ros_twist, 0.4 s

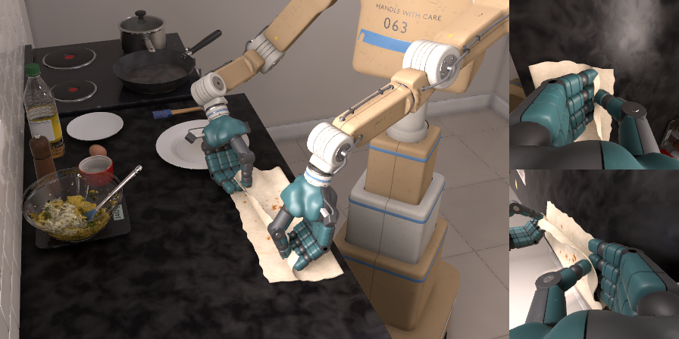R 538 -289 31, 39 61 -69, -23 -66 -71, 0, tips 0 -19 177, 43 0 182, 14 0 182, -14 0 182, -43 0 182. L 732 -52 48, 26 -17 -95, 67 -68 31, 0, tips 0 13 180, 43 -5 183, 14 -5 183, -14 -5 183, -43 -5 183. Camera 1681 374 981, -72 -39 -57, -48 88 0

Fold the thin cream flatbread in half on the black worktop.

right_twist: {linear: {x: 0.000, y: 0.000, z: 0.000}, angular: {x: 0.00, y: 0.00, z: 0.00}}
right_gripper: {position: 0.000}
right_thumb: {thumb_x: 0.000, thumb_y: 0.000, thumb_z: 0.000}
right_index: {index_x: 0.000, index_y: 0.000, index_z: 0.000}
right_middle: {middle_x: 0.000, middle_y: 0.000, middle_z: 0.000}
right_ring: {ring_x: 0.000, ring_y: 0.000, ring_z: 0.000}
right_little: {little_x: 0.000, little_y: 0.000, little_z: 0.000}
left_twist: {linear: {x: 0.006, y: -0.006, z: 0.005}, angular: {x: -0.10, y: -0.11, z: 0.00}}
left_gripper: {position: 0.000}
left_thumb: {thumb_x: 0.000, thumb_y: 0.057, thumb_z: 0.023}
left_index: {index_x: 0.000, index_y: -0.046, index_z: 0.011}
left_middle: {middle_x: 0.000, middle_y: -0.041, middle_z: 0.011}
left_ring: {ring_x: 0.000, ring_y: -0.041, ring_z: 0.011}
left_little: {little_x: 0.000, little_y: -0.046, little_z: 0.011}
